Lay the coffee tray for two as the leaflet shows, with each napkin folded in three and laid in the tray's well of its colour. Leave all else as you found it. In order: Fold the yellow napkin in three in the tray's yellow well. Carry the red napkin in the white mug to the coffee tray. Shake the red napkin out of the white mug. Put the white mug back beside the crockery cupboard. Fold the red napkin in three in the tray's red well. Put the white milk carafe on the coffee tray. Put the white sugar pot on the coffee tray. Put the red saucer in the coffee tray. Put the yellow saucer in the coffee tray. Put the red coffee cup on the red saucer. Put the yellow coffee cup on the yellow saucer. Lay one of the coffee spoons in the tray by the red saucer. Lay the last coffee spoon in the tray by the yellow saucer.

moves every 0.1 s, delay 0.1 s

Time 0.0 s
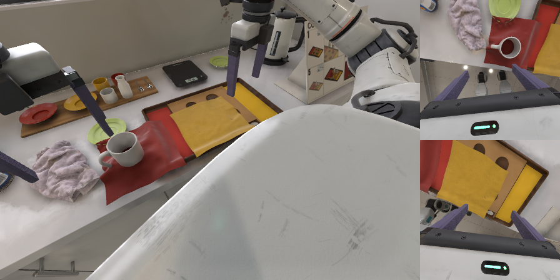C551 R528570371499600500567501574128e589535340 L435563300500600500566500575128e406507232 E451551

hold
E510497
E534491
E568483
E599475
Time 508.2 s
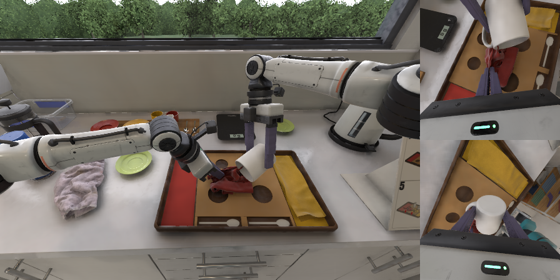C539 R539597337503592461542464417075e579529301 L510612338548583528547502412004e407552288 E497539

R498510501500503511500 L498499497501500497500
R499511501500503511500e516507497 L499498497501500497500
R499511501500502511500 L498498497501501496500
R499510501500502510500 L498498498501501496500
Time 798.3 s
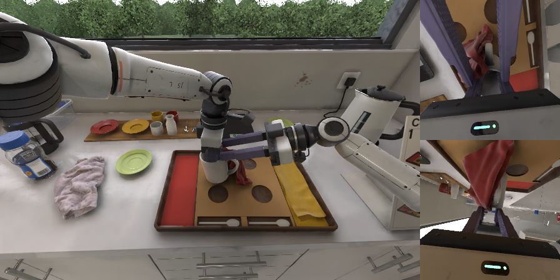C539 R510584338408536516483500401046e617576269 L505606338501600500485500401036e449515292 E497539

hold
R501500500500500500460
R501500500500500500460
R500500500500500500460
hold
R500500500500500500460
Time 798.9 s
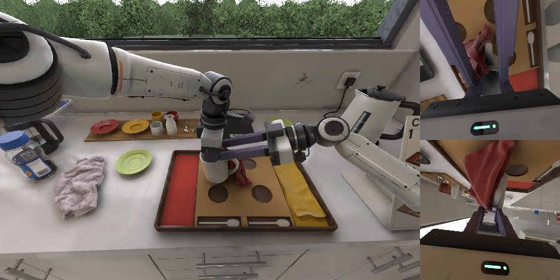C539 R510584338408536516483500401020e617576269 L505606338501600500485500401036e449515292 E497539

R500500500500500500480
hold
hold
hold
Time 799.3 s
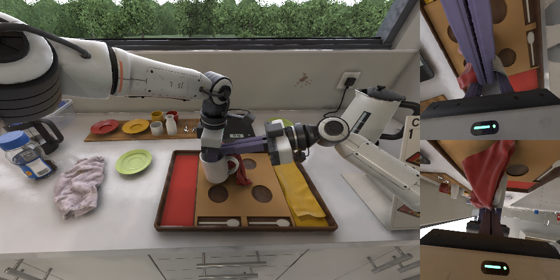C539 R510584338408536516483500401002e616576269 L505606338501600500485500401036e449515292 E497539

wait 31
R499499500
R498499500 L501500499
R497499500 L502500499
R497498500 L503500499
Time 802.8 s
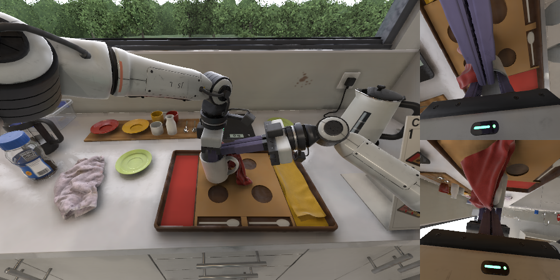C539 R509584338408536516483500401002e616576270 L505607338501600500485500401036e449515292 E497539

R497498500 L503500500
R497499500 L502500500
R498499500 L501499500
hold
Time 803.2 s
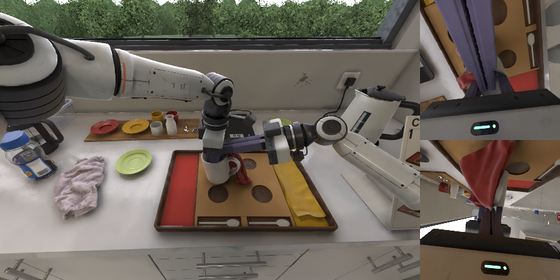C539 R508584338408536516483500401002e616576271 L506607338501600500485500401036e450516292 E497539

hold
hold
R498499500 L501499499
R497499500 L502500499
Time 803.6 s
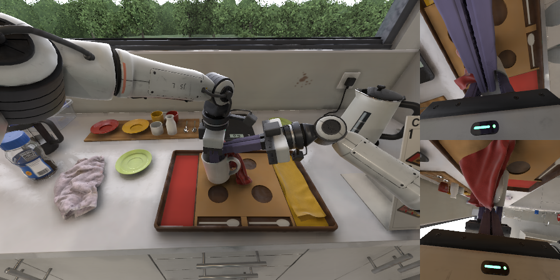C539 R508584338408536516483500401002e616576271 L506607338501600500485500401036e450516292 E497539

R496499500
R496498500 L502500500
R496498500 L503500499
R496498500 L504501499
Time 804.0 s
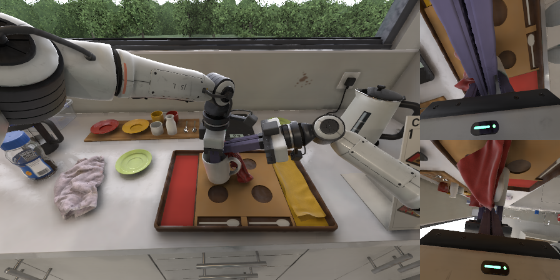C539 R507583338408536516483500401002e615576271 L507607338501600500485500401036e451516292 E497539

hold
L502501498
hold
hold
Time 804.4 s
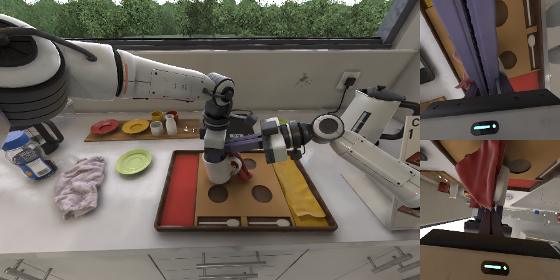C539 R507583338408537516483500401002e615576272 L507607338501600500485500401036e450516292 E497539

hold
R496497500 L503501498
R495496500 L504501498
R494496501 L505502498
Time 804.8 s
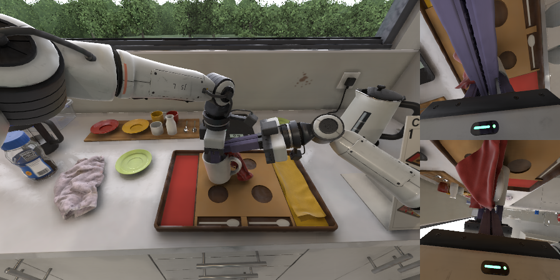C539 R506583338408537516483500401002e615576272 L507607338502600500485500401036e451516292 E497539

R494496501 L505502498
R493495500501500502500
L506502497
R493495499
